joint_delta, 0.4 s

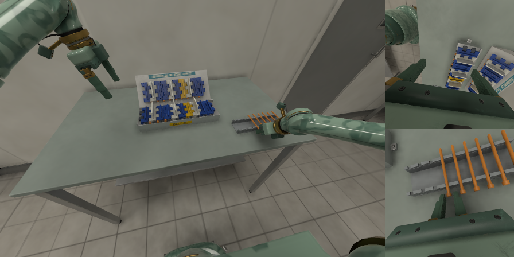R joints 78 80 -92 108 66 -49 59, 516 -432 877, 57 0 -82, 0 -100 0, 19. L joints 105 22 -70 53 141 -133 -7, 617 175 1128, 0 -21 -98, 100 0 0, 110. Torso joints 305. Base. Head -11 46. Camera 158 -16 1342, 68 -14 -72, -20 -98 0

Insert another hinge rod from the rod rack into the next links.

R499499500498499501500481 B500500500 E501500
